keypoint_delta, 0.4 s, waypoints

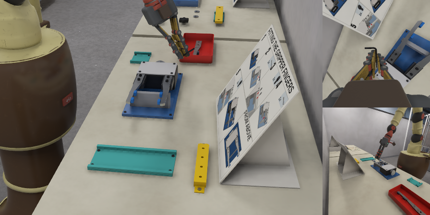R 57 535 1268, 45 89 -7, -81 37 -45, 5. Base. Camera 691, -1 50 86, 100 1 0

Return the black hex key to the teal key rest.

R455486608442521547444512563 B500500500
